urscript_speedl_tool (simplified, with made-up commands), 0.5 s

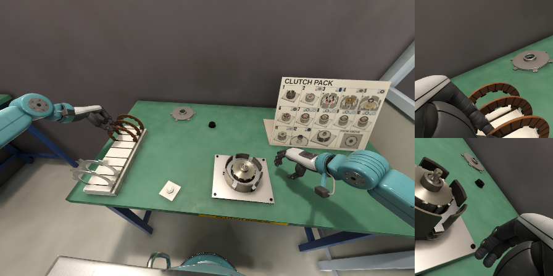R 283 479 283, -5 99 11, -43 -12 89, 40, tips 15 19 124, 23 74 125, 7 74 125. L -396 422 445, 39 92 -2, -6 1 -100, 0, tips 15 -38 125, 17 -55 126, 6 -44 75. Base. Camera 546, 0 74 68, 100 0 0

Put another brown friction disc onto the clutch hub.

right: speedl(in_tool([0.000, 0.000, 0.000, 0.00, 0.00, 0.00]), a=5)
right: rq_move(148)
right: set_thumb([0.000, 0.000, 0.000])
right: set_index([0.000, 0.000, 0.000])
right: set_middle([0.000, 0.000, 0.000])
left: speedl(in_tool([0.013, 0.000, -0.029, 0.00, 0.00, 0.00]), a=5)
left: rq_move(255)
left: set_thumb([0.002, -0.023, -0.008])
left: set_index([0.003, 0.022, -0.010])
left: set_middle([0.000, 0.000, -0.006])
set_base([0.000, 0.000, 0.000])
